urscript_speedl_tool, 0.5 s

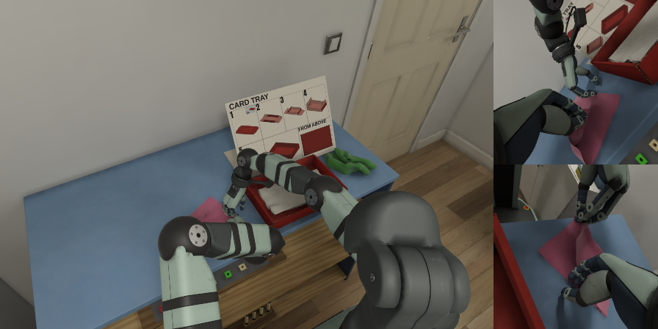R -26 891 668, 14 98 15, -69 21 -70, 16, tips 13 25 105, 18 53 105, 3 54 105, -11 54 102. L -28 850 551, -13 96 26, 41 29 -86, 0, tips 14 -39 102, 20 -43 105, 3 -45 104, -11 -40 102. Base. Camera 911, 0 71 71, 100 0 0

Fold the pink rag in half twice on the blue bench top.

speedl(in_tool([0.008, 0.013, 0.010, -0.01, 0.02, 0.11]), a=5) # right
rq_move(206) # right
set_thumb([0.000, 0.000, 0.000]) # right
set_index([0.000, 0.000, 0.000]) # right
set_middle([0.000, 0.000, 0.000]) # right
set_ring([0.000, 0.000, 0.000]) # right
speedl(in_tool([-0.015, 0.002, -0.002, 0.00, 0.02, 0.08]), a=5) # left
rq_move(255) # left
set_thumb([0.000, 0.000, 0.000]) # left
set_index([0.000, 0.000, 0.000]) # left
set_middle([0.000, 0.000, 0.000]) # left
set_ring([0.000, 0.000, 0.000]) # left
set_base([0.000, 0.000, 0.000])
